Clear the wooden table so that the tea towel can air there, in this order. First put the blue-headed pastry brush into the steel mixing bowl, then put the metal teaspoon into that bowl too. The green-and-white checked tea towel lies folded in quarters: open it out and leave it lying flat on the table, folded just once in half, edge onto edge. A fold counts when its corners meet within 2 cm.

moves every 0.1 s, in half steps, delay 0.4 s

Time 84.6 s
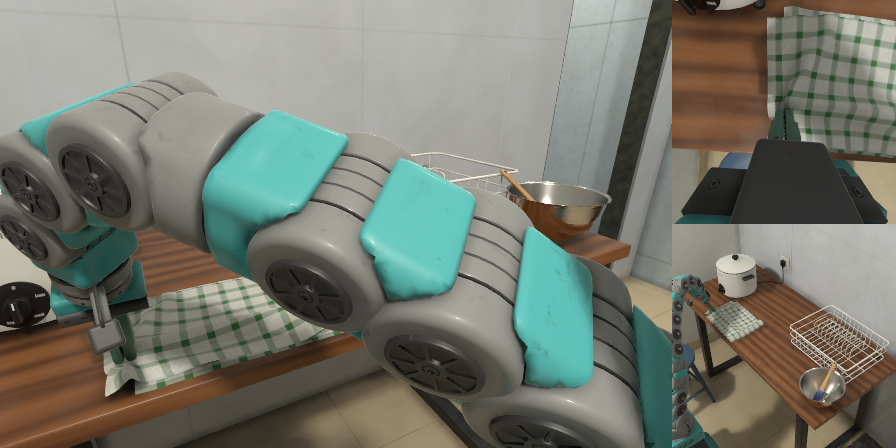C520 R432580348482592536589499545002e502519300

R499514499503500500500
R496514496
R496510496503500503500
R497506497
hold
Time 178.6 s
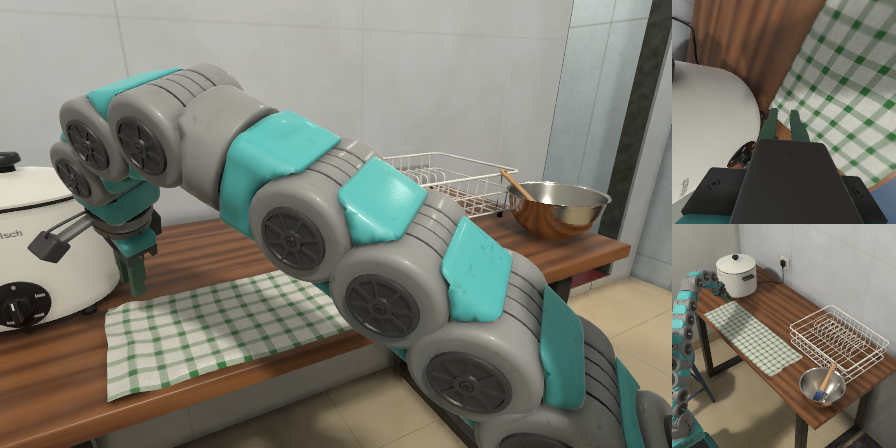C520 R423570375471585545566552445018e497522317

R493508510496516510500
R499502504
hold
hold
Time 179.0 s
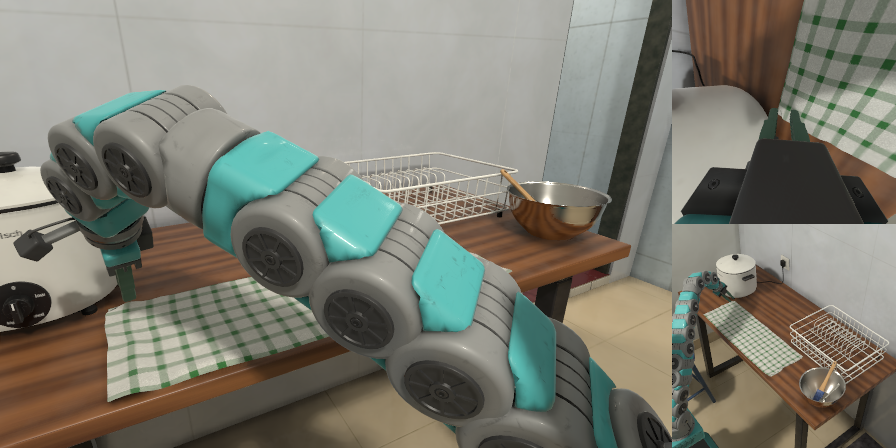C520 R419574378471583547547555431018e494526319

hold
R500498500503496497509
R500498497504490493500
R500498497506482492500
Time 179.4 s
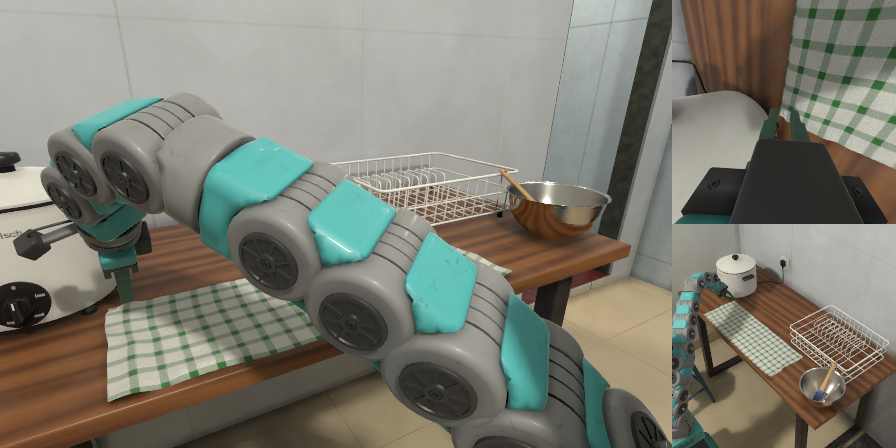C520 R419574379471583548544556429018e494526319

R500498497509476489500
R499498496510472484500
R497498494511470483500
R499498496511468483500
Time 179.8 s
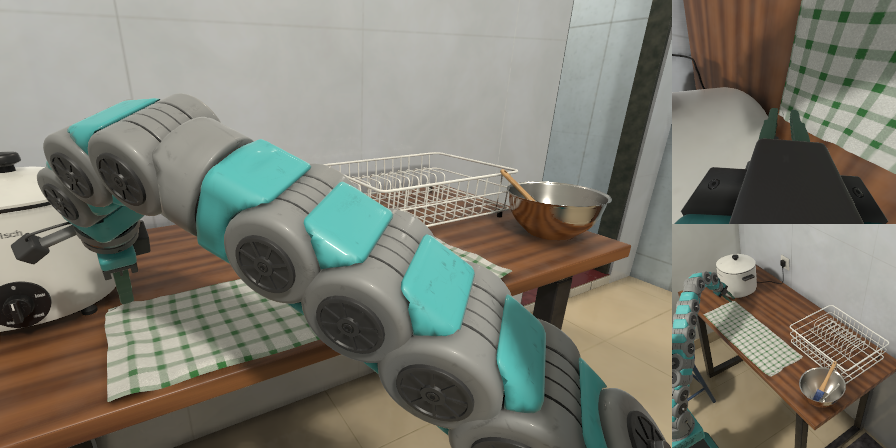C520 R418574378471583548551556435018e493526319

R499498496511468483500
R497498494511468483500
R497498494511468483500
R497498494511468483500
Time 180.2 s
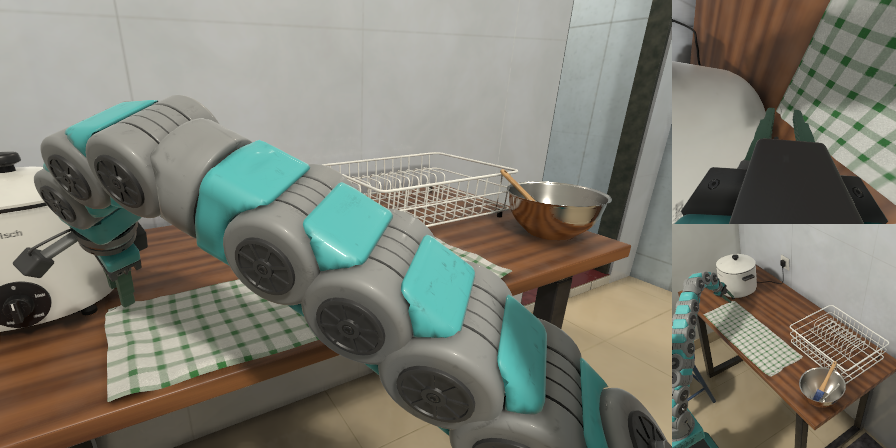C520 R417574377470583548571553453027e493526319

R497498494511468483500
R499498493511470483500
R499498493511470483500
R497498494511468483500
